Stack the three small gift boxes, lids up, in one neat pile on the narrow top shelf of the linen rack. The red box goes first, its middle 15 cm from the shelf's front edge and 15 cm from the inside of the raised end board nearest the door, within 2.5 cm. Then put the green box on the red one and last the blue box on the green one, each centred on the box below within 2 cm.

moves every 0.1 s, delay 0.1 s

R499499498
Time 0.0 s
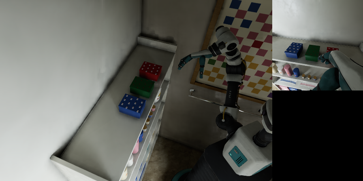C549 R570662426470584455414497551096t515488623i521606624m504606625r487607622l472604602e651683458

Rt500499499i500502499
Rt500492497i500509496m500505498r500503499
Rt498485492i500516491m500514492r500510495l499505497
Rt499480487i500522485m500519487r500514491l499511492
Rt499483487i500515488m500518486r500520485l498518484
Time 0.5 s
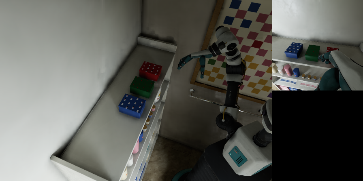C549 R570662426470584454414497551096t515481620i521611622m504611623r487610620l472605602e651684458

Rt500490490i500511489r500514488l499514487
Rt501495494m500506495r500510492
Rl499505494
Rt501501501i500499501m500499501r500499501l500501499
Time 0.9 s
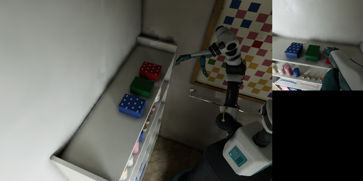C549 R570662426470584454414497551096t514464607i521629608m504629609r487629606l470622587e651684458

R498496497495500500500t500508508i500488510m500488510r500488509l502495505
R497493495488501499500t500510509i500497502m500499500r500494505l502495505
R495490495480501498500t500513508i500492504m500496501r500494504l501495505
R494487494474501498500t500501501i500495503m500495503r500496503
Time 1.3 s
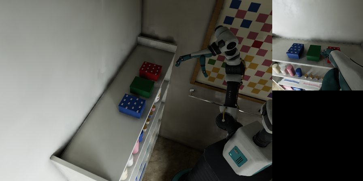C549 R570661425470580448414501552096t515470613i521623614m504623615r487623611l471620589e650684459

R494485494470501497500t500498499i500497503m500496504r500496503
R495483495469500496500t500497498i500498502m500497503l501499502
R495482495470499496500t500501500i500498501m500498502l501498502
R496481496471499495500t500503502l501498502
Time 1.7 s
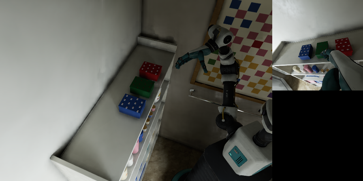C549 R568654423472555421416525547096t515473614i521620615m504621616r487619614l471618591e644688463

R496481496471498494500t500512506i500493504m500496502
R497479497471497494500t500501501i500500501m500499501l500499501
R497479499471496493500t500509503i500497501m500497501
R497478501471495492500t500495498i500503499m500501500
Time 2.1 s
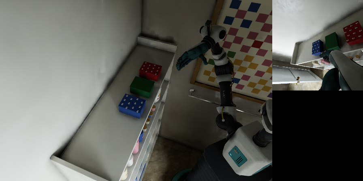C549 R567646421478521405417548530096t515480618i521615618m504617618r487619614l472616593e637693466

R498478502471494492500i500502499
R499478503472494492500
R500477504472493492500
R500476505472492492500
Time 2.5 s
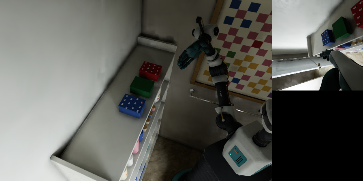C549 R567636423485483403423564501096t515476617i521618617m504618618r487619614l472615594e631698469

R500477507472491492500
R500477509473490492500
R501477511473489492500
R501477513473488492500
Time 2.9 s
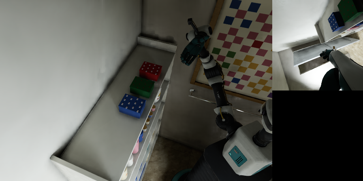C549 R568625427493448415433566465096t515476616i521618617m504618618r487619614l472615594e625704471

R501478514474488492500
R501478516474487492500
R501479518474486492500
R501480519474486493500
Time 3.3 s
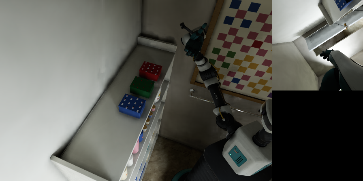C549 R569615435497421439449553433096t515476616i521618617m504618618r487619614l472615594e620710472

R500482520475486493500
R499483522475485493500
R499485522475484494500
R499486523475484494500
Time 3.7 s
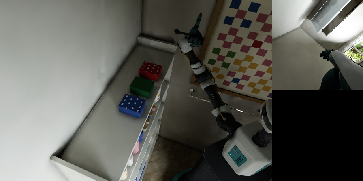C549 R569607445497404471470529409096t515476616i521618617m504618618r487619614l472615594e613717472

R498487522476484494500
R497488523475484493500
R497490522476484493500
R497491520476483494500
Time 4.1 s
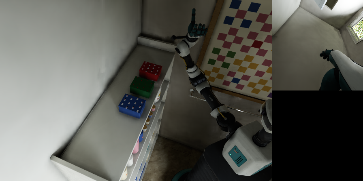C549 R569602457490401504494496400096t515476616i521618617m504618618r487619614l472615594e605724471

R497491518476482494500
R498491516476482494500
R500491513476482494500
R501491510476483495500
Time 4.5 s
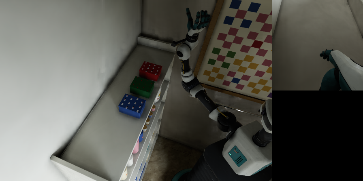C549 R568600467476409533516463409096t515476616i521618617m504618618r487619614l472615594e593729465

R503491508476483495500
R504491506476483494500
R505492504476483494500
R505494502476483494500
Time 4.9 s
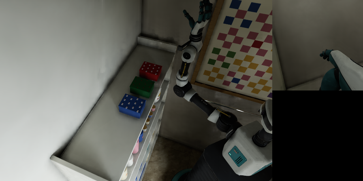C549 R568598473458426553532433433096t515476616i521618617m504618618r487619614l472615594e577727454

R502498502476484494500
R499502502475484493500
R496508501474485493500
R493512499474486494500
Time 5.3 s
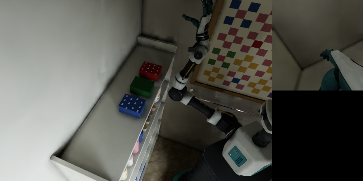C549 R568599474438451562537413468096t515476616i521618617m504618618r487619614l472615594e566717438

R490516497474486494500
R487519495474487494500
R486523494473488495500
R484527492472489495500
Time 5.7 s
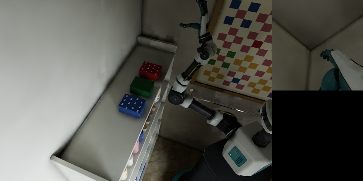C549 R563607474423479560532406509096t515476616i521618617m504618618r487619614l472615594e562709425

R484530491471491496500
R484533490471492496500
R484536488471494497500
R484537487471496497500
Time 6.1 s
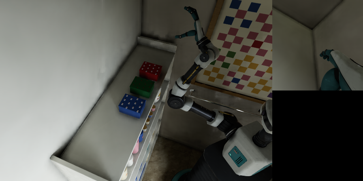C549 R556621471414506551523416550096t515476616i521618617m504618618r487619614l472615594e559707416

R485539486470498498500
R486541485469500499500
R488543484470503500500
R490544484471505500500
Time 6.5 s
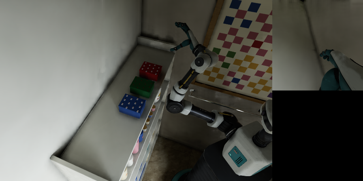C549 R549638465412527540520444581096t515476616i521618617m504618618r487619614l472615594e556710410

R493540484474507500500
R495535486477508500500
R498523490485506500500
R500510495493503500500
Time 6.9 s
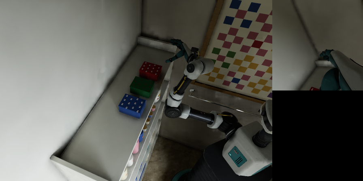C549 R546656459415540535528478593096t515476616i521618617m504618618r487619614l472615594e554716406

hold
hold
hold
hold
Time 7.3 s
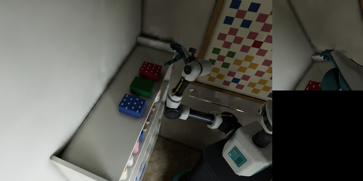C549 R545659458416542535531484594096t515476616i521618617m504618618r487619614l472615594e554717406

hold
R502496497
hold
hold
hold
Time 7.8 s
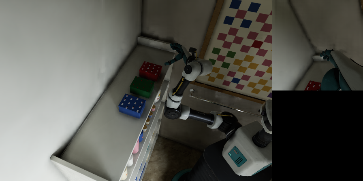C549 R545659458416542535531483594096t515476616i521618617m504618618r487619614l472615594e554716405

hold
R502500499
R501506499e500508504
R501513499e500516503
R501521498e499523503
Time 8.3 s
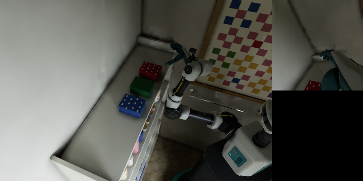C549 R545660458416542535531483594096t515476616i521618617m504618618r487619614l472615594e554717405

R501524498e499526505
R501523498e498525506
R501521499e499523505
R501519499e499521503
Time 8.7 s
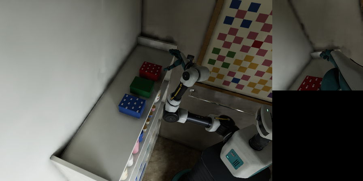C549 R545670458416542535531483594096t515476616i521618617m504618618r487619614l472615594e553728406

R501519499e498521502
R501520498e498522503
R501519498e498521503
R502519499e498520504
